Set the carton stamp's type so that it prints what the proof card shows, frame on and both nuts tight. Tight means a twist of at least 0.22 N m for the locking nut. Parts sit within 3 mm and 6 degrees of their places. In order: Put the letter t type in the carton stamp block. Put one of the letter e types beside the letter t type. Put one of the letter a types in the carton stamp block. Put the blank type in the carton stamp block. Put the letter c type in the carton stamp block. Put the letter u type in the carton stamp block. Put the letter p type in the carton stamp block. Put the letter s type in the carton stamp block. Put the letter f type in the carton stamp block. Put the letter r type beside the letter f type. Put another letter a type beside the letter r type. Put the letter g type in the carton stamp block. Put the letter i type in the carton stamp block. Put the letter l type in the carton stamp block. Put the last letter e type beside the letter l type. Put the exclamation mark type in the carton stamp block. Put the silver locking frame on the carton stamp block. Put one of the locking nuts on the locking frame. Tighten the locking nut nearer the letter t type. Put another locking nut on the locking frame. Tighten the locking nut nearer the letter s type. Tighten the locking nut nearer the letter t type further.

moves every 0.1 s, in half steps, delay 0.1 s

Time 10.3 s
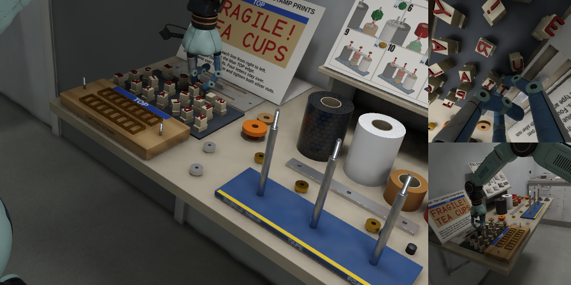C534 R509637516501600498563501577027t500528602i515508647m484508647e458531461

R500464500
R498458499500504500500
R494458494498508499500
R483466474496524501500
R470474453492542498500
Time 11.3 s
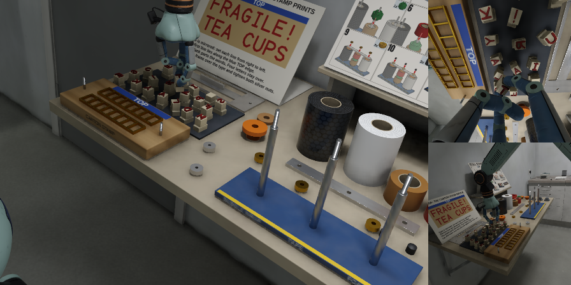C534 R494624493503599487599499515026t500528602i515508647m484508647e447512449

R435504398487590481500
R441510406489582482500
R450516420491572482500
R462516440492552485500
R476514463494532492500
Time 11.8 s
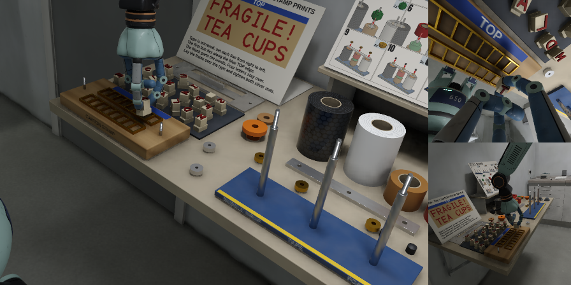C534 R478626468506597475582481445026t500528602i515508647m484508647e437502439

R490508484497516497500
hold
R500500500
hold
hold
R499504497505500506500
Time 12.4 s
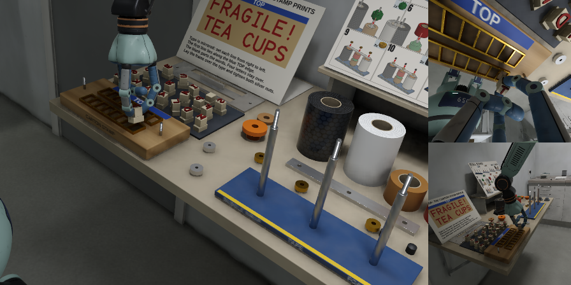C534 R476628465506596473575478438026t500528602i515508647m484508647e436502438

R500508494510500509500
R502508494508500507500
R501506498
R500506500
R500506500
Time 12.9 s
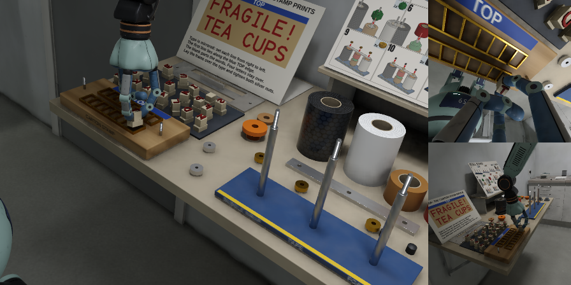C534 R475629464501597478576484437026t500528602i515508647m484508647e437502437

R499504502
hold
R499500504
R499500504
R501500504
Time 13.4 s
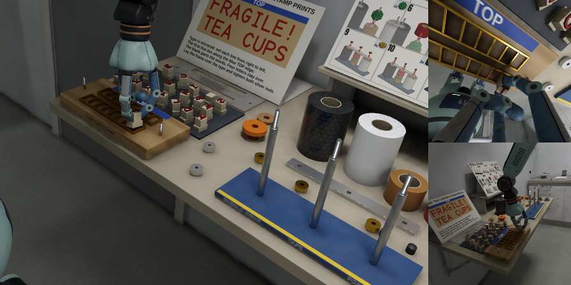C534 R475630465501597478576484437026t500528602i515508647m484508647e437502438

R503502505
R502502501506500502500
R501502496511500504500
R502504492520500504500i500501499m503501499
R503504490525500506500m504502498
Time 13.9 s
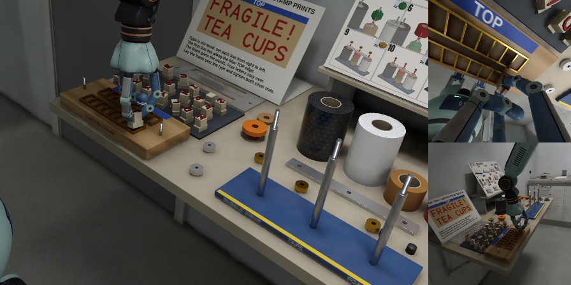C534 R475631465500599483576489436027t500528602i515508647m483508647e438502437

R504504489529500507500m506502498
R505502489529500509500i497501498m508501497
R505502491519500506500i495500498m508500498
Ri492498497m508499498
hold
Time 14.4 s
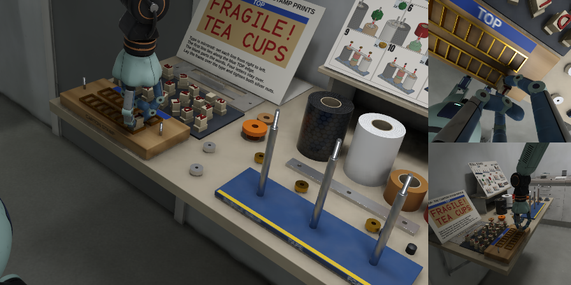C534 R476632463494600504576507435028t500528602i517510647m485510646e437499430

hold
Ri505503500m494503500
Ri508505500m493504499
Ri507504499
Ri506503500m493504499
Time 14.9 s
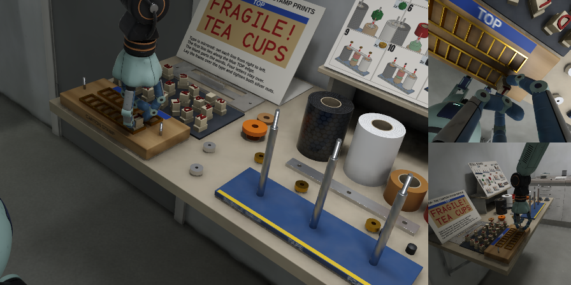C534 R476632463494600504576507435034t500528602i521512646m480512646e437499430

Ri501501500m497502500
Rm499500501
Ri499499500
hold
hold
hold
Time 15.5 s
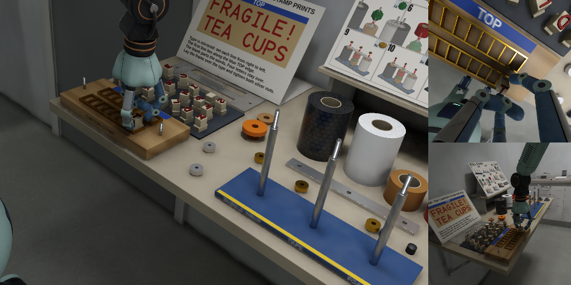C534 R476632463494600504576507436039t500528602i524513646m477514647e437499430

hold
R500492500
R500484500
R500476500
R499470502500498500500
R496470513500488500500
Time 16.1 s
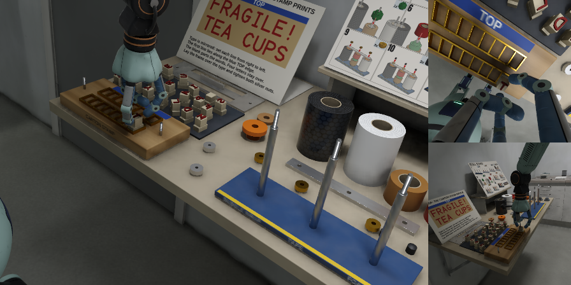C534 R476628463495600504576507436039t500528602i523513646m477513647e436498429

R489476530501476498500
R478486558501454496500
R470494585501434496500
R462502603502418494500
R459508611502410494500
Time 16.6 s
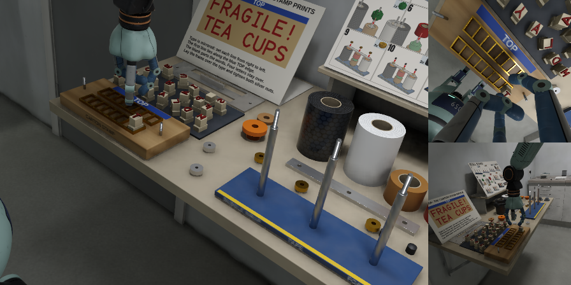C534 R472623475496600503593505464039t500528602i523513646m477513647e433498431

R458516617502406494500
R459524613501410496500
R461528605501414496500
R465528594501424498500
R475524568501444498500
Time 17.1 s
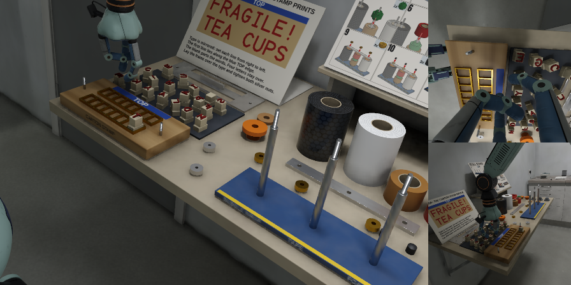C534 R462628505499600500589501545039t500528602i523513646m477513647e434506448

R485518543501464498500
R494508519
R498502506502496501500
R500500500
hold
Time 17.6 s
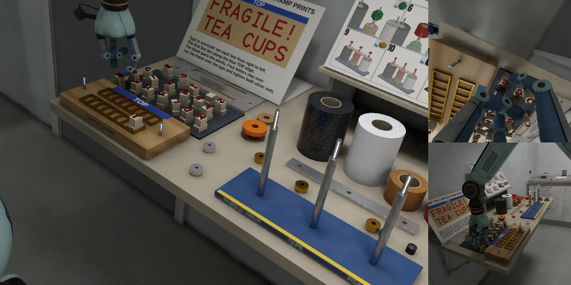C534 R458632516500600500572500570038t500528602i523513646m477513647e434511456

R500502500500500500500
R502504501498498499500
R504508499497496501500
R503514499
R500518500500498500500
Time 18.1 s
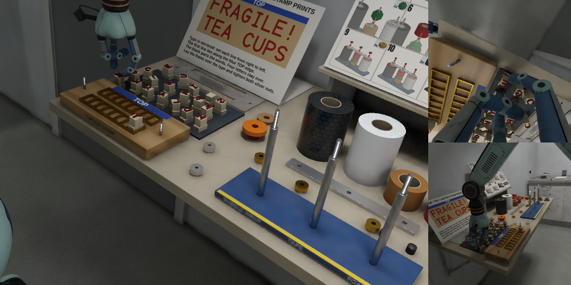C534 R459633515499600499571501571039t500528602i523513646m477513647e435512456

R500520500
R500518500
R500514500
R500508500
hold
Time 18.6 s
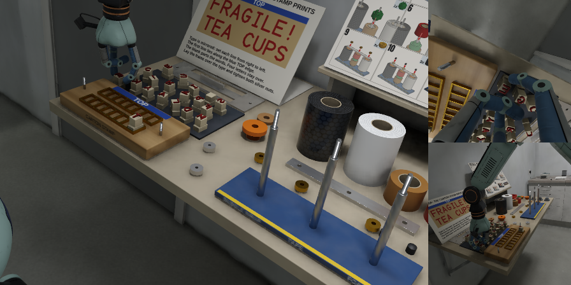C534 R459637515499600499570501571039t500528602i523513646m477513647e436514458

hold
hold
Ri492496501m508495500
hold
Ri492496500
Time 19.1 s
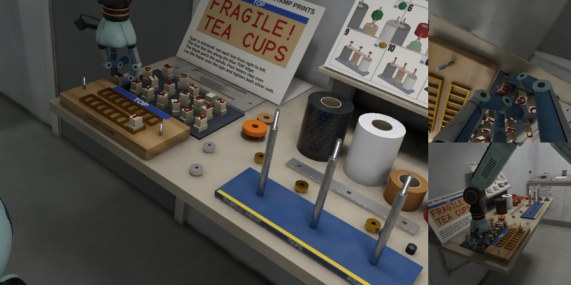C534 R459638515499600499570501571037t500528602i523512646m478513647e436514459

hold
Ri496498499m504499499
Ri494498498m505499498
Ri493498497m507499497
Ri492498497m508499497
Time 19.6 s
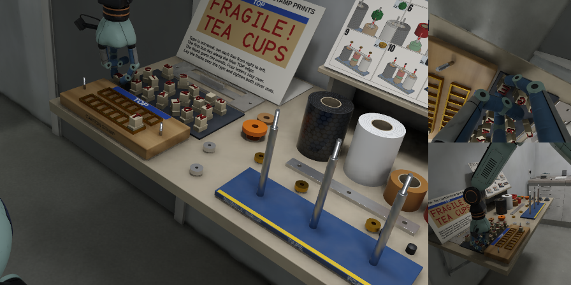C534 R459638515499600499570501571028t500528602i517509647m483509647e436514459

Ri491498496m509499496
Ri490499496m510499496
hold
hold
R500494500
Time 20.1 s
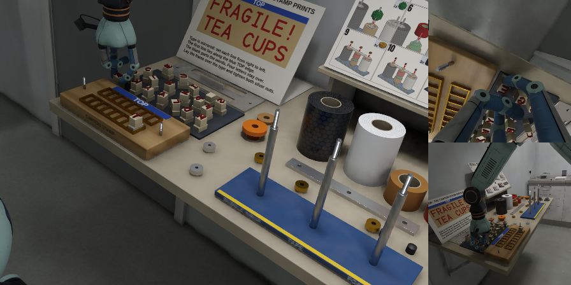C534 R459638515499600499570501571027t500528602i516508647m484508646e436514459

R500484500
R500474500
R501468498500502500500
R504466489498512499500
R508470475496524499500
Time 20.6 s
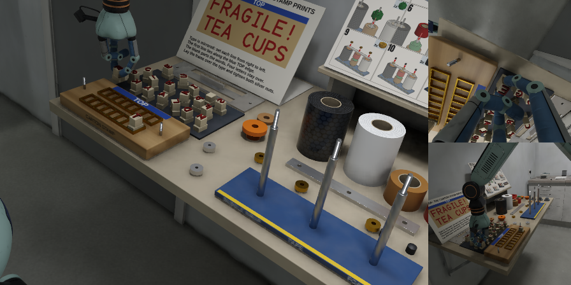C534 R459632515499600499571501570027t500528602i516508647m484508646e435512456

R513480450492546498500
R521490427489568495500
R526496410486584491500
R526498403485590489500
R527500399486596485500
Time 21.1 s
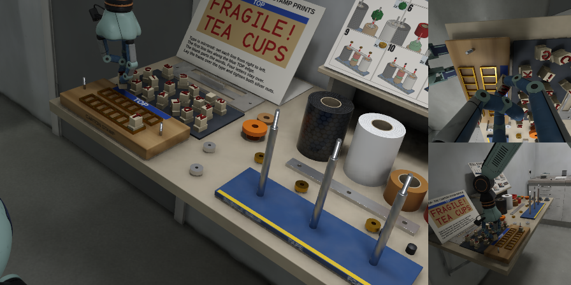C534 R464628497501600490598501520027t500528602i516508647m484508646e434506448

R529500400486594483500
R527500406487586481500
R524500415487578481500
R516502440490556484500
R509500465495534490500
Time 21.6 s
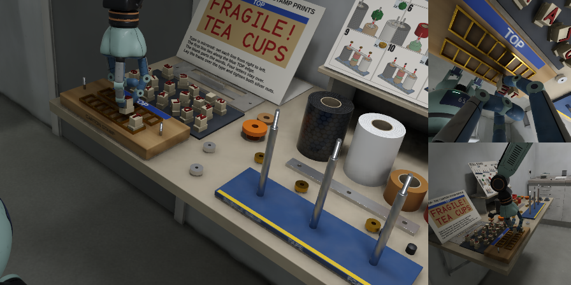C534 R470628472504597477582484445027t500528602i516508647m484508646e434502440

R505500483497516495500
hold
hold
hold
R500502500
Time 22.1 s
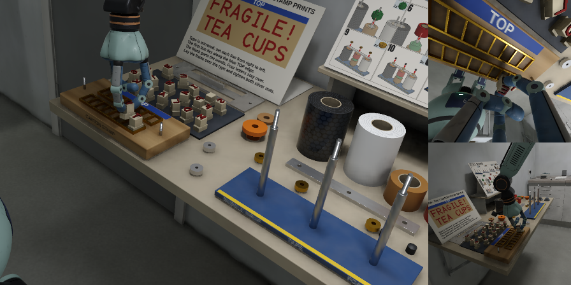C534 R471628469505597475576480437027t500528602i516508647m484508646e435501438

R501506498501502498500
R503508497
R503508497
R501508498
R500506500
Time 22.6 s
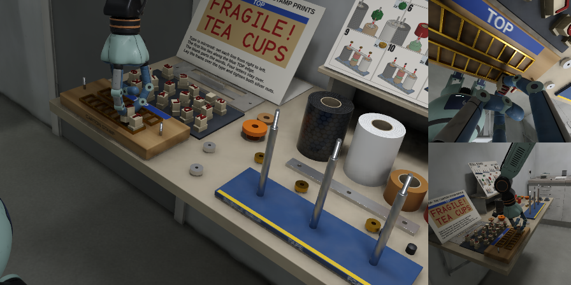C534 R471629468505597475575480437027t500528602i516508647m484508646e435502439

hold
R499502502
R497502503
R498502506
hold
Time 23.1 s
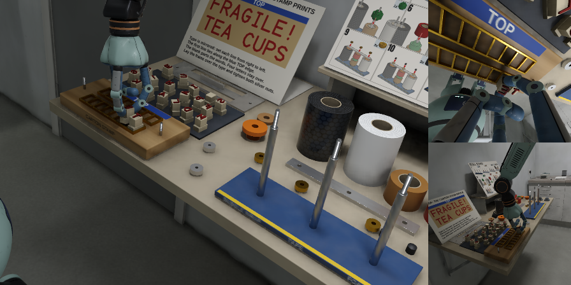C534 R471630469505597475575480437027t500528602i516508647m484508646e435502440

R501500504
R501500503504500501500
R503502499510502503500
R502504494515502505500i499500500m502500500
R503504490524500505500m503500500
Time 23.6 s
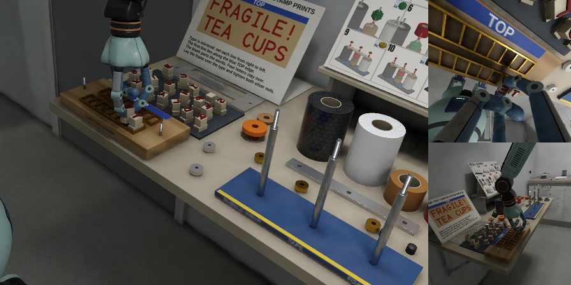C534 R471631469504598480575484435027t500528602i516509647m484509647e436502439

R504502489529500507500i498500500m504500500
R504502487529500509500i496499499m506500499
R505502489523500507500i495499498m508499498
Ri493499497m509499496
hold
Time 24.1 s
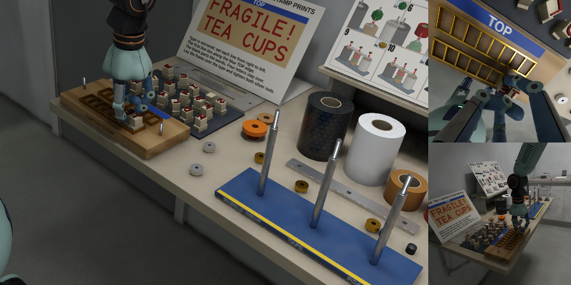C534 R472631467498600502575503434027t500528602i517508647m484509648e435499432

hold
Ri497500499m501500499
Ri507505499m492505499
Ri506504499m494504499
Ri506504498m494504498
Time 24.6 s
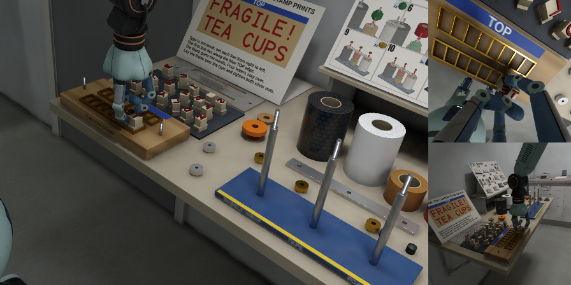C534 R472631467498600502575503434031t500528602i518510646m481511646e435499431

Ri505503500m495503500
Ri502501501m498501501
hold
Ri499500501
hold
hold
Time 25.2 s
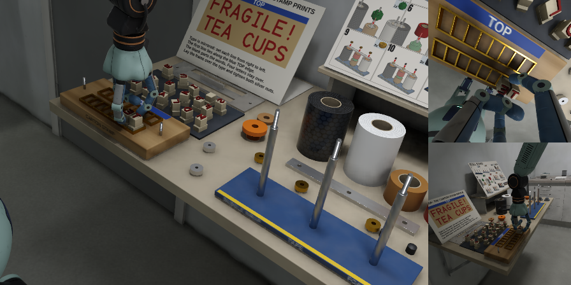C534 R472631467498600502575503434039t500528602i524513647m476514647e435499431

hold
hold
R500494500
R500486500
R500476500
R500474500
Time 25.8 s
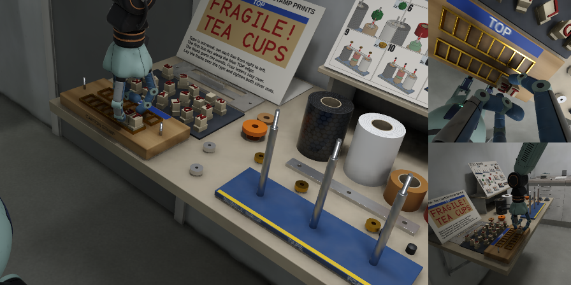C534 R472629467498600502575503434039t500528602i523513647m477513647e434498431

R501476503
R504482508500498500500
R509490524500494500500
R518498543500490500500
R525502560498484499500
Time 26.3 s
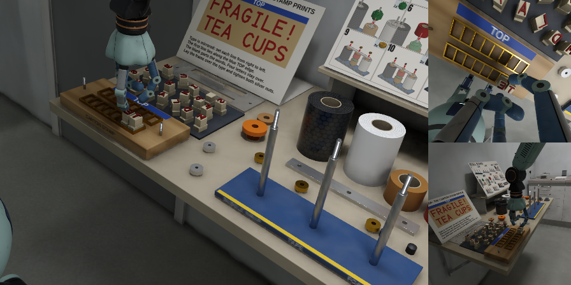C534 R473625470498600502577503436039t500528602i523513647m477513647e432497429

R530504572499482497500
R532512579501480498500
R532520579501480498500
R531524576501482498500
R527524567501484498500
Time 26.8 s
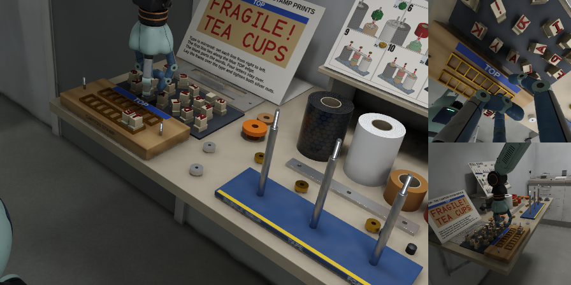C534 R482628490499600500587501450039t500528602i523513647m477513647e440505441

R520520550501488498500
R513516531501492498500
R506508514
hold
hold
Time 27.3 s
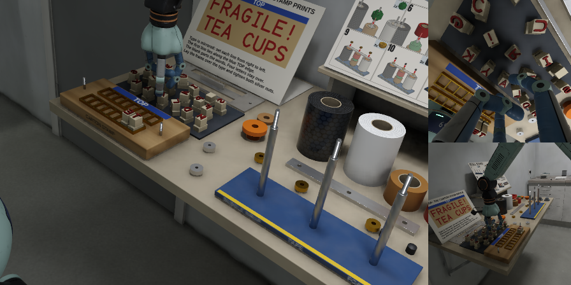C534 R486632500499600500590500457039t500528602i523513647m477513647e445512449

hold
R500504500499498502500
R503510499
R503516499
R500518500
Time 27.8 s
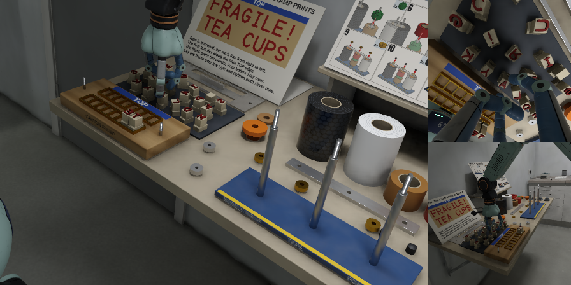C534 R486633500499600500591501458039t500528602i523513647m477513647e446512450

R500518500
R500516500
R500512500
R500510500
hold
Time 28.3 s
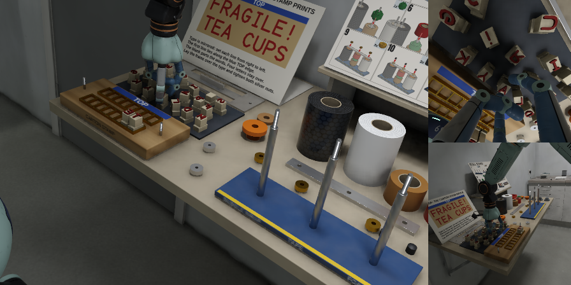C534 R486637500499600500591501458039t500528602i523513647m477513647e447514451

hold
hold
hold
Ri492495500m508495500
hold
hold
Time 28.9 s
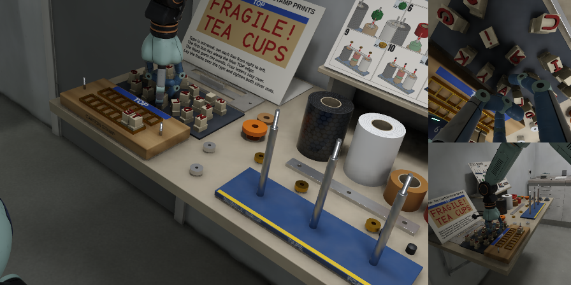C534 R486638500499600500591501458037t500528602i522513647m477513647e447515452

hold
Ri497499499m504498499
Ri495498498m506498499
Ri493498497m508498498
Ri492498496m509498497
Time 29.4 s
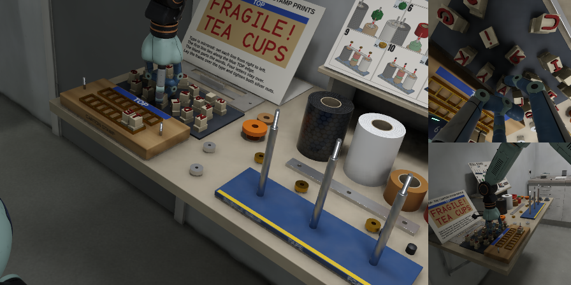C534 R486638500499600500591501458028t500528602i517509647m483509647e447515452

Ri491499496m510499497
Ri490499496m511500496
hold
hold
R500492500
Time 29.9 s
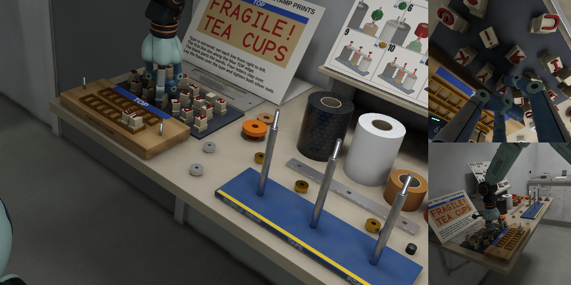C534 R486638500499600500591501458027t500528602i516508647m485509647e447515452

R500484500
R499474497
R496468492498500499500
R485466481494504498500
R475470467490510497500
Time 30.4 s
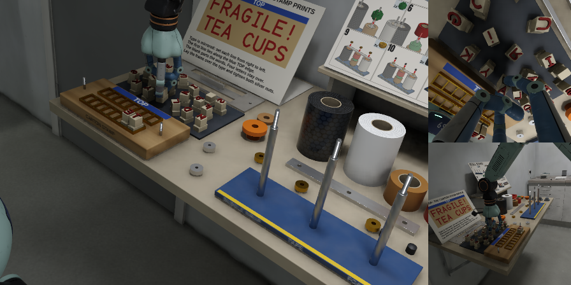C534 R486633499499600499591501458027t500528602i516508647m485509647e445512449

R465478451487516496500
R456490440485518495500
R453496435483518495500
R455498436483518495500
R456500438483518495500
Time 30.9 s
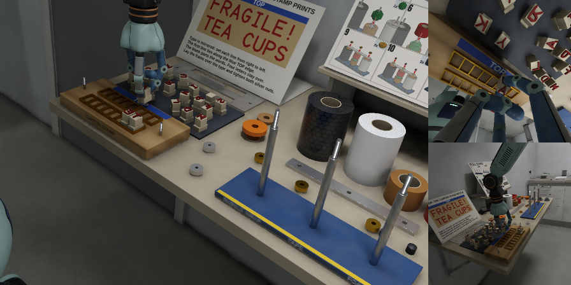C534 R476628485502599488584491447027t500528602i516508647m485509647e438505443

R459500443483518495500
R470500461487512494500
R480500475493508496500
R491500489
hold
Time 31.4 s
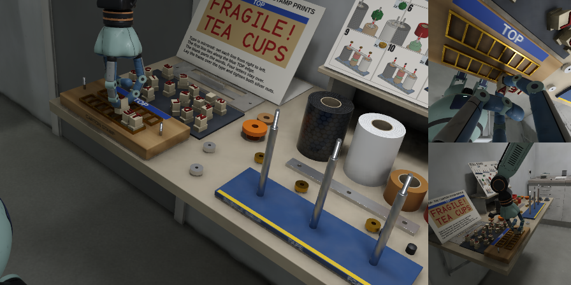C534 R467628472505597476576480438027t500528602i516508647m485509647e433501439

hold
R500500500
hold
hold
R503502499499502502500
R505506497498504506500
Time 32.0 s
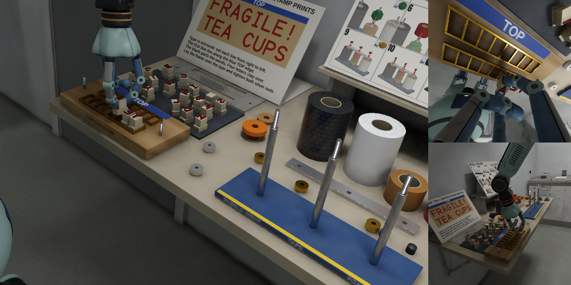C534 R466628472505597476575480437027t500528602i516508647m485509647e433501439

R505508497500506506500
R505508497501504504500
R503508499
R500506500
R498504499
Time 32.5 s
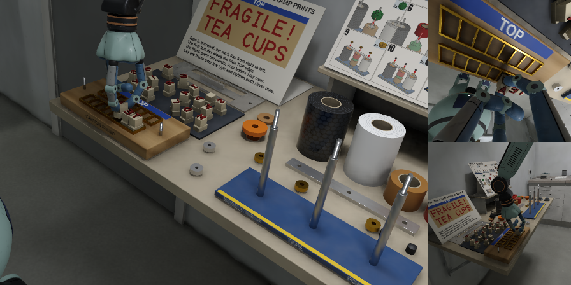C534 R467630471500597475574483435027t500528602i516508647m485509647e435503441

R497502501
R497502503
R499502504
R501500504
R501500504
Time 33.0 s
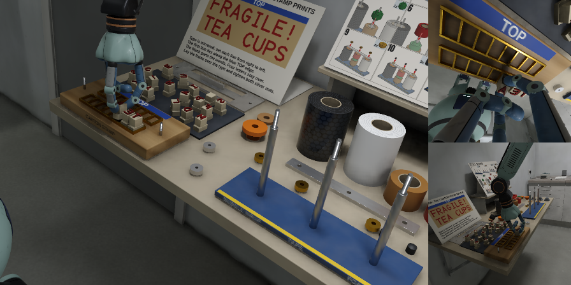C534 R467630472500597475574483435027t500528602i516508647m485509647e435503441

R501500503502500501500
R503502499506500502500
R502502494514500502500
R502504492522500505500
R504504489529500509500
